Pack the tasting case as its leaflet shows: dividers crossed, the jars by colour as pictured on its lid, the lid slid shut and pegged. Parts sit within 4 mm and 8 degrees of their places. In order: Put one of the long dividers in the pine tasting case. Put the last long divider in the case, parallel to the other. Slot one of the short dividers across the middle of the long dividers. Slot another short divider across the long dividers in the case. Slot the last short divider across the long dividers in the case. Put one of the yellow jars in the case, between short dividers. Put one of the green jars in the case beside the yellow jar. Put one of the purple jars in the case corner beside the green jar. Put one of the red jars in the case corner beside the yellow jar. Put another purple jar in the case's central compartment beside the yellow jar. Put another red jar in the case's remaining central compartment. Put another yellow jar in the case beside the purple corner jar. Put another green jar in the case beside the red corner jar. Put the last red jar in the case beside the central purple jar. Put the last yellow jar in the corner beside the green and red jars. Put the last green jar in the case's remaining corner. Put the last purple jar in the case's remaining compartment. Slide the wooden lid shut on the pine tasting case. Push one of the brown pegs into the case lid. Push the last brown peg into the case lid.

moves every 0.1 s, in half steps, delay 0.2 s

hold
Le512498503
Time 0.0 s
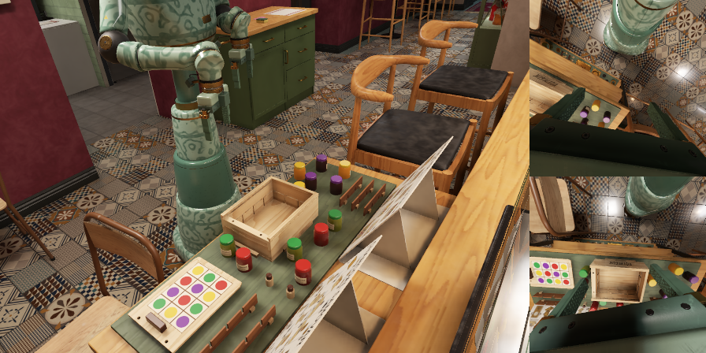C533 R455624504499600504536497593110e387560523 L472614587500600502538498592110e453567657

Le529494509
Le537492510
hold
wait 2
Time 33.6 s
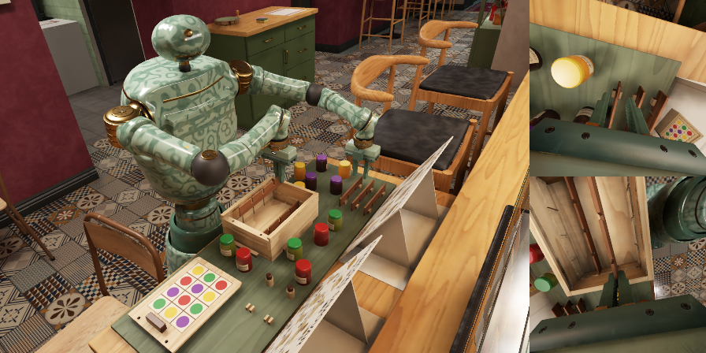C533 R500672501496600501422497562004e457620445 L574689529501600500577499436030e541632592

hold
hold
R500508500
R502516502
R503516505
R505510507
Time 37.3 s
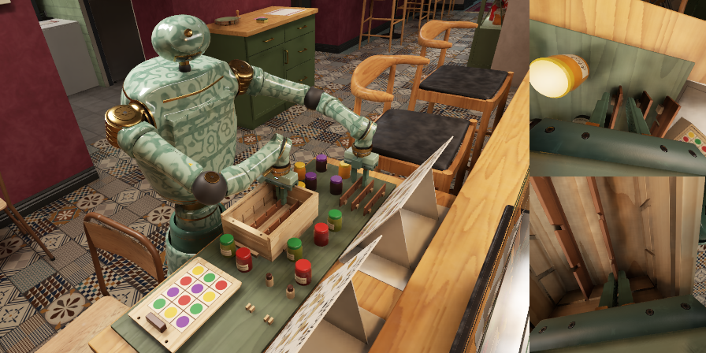C533 R501696502497600501422497562004e453637448 L574697529502600499577498436007e540636592

hold
hold
R498500502500500500516 L500472500
L496444499500496500500
L481430494500484500500
R500496500 L460436487500472500500
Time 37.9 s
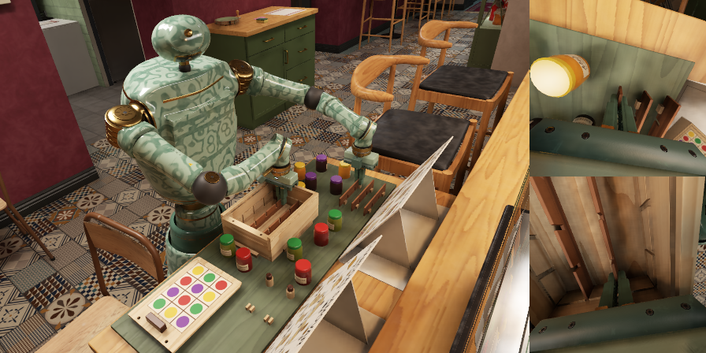C533 R501696502497600501422497562009e453637448 L574695529502600499577498436004e540635592

R500494500 L444446477500466502500
R500490500500500500538 L433456470498464502500
R500468500 L426464467498462502500
R498444500 L421470468500462502500
R495438495500498498500 L417474467500462502500
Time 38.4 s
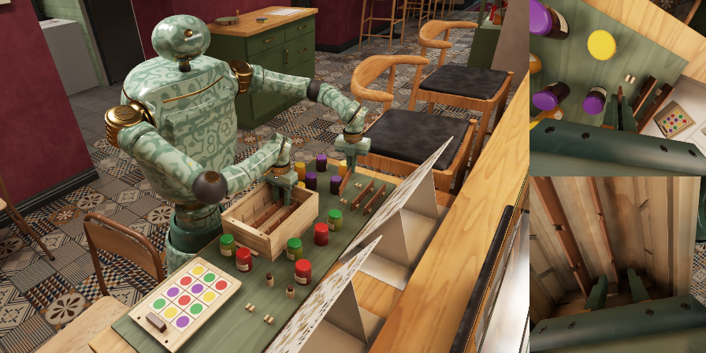C533 R501695502497600501422497562050e454637448 L563680524503600498590497456004e542628594

R491446486500494500500 L418478465498464502500
R476458462500486500500e480480463 L420482465498464502500
R461468438500478500500e459490444 L421482468498464502500
R450478421500474502500e444494432 L417482467498462502500
R448484414500472502500e435496432 L417484467498464502500
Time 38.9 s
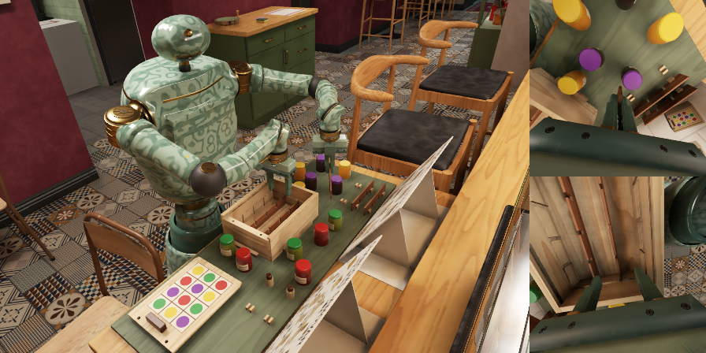C533 R497681497497600501417497556058e450628439 L539673515503600498600497493004e544623587

R446486412500470502500e427500434 L417488467500464500500
R448490412500470502500 L420490465500464500500
R447490410500470502500 L418490465498462502500
R446492412498470500500 L420490465498464502500
R445492410498470500500 L420490465498462502500
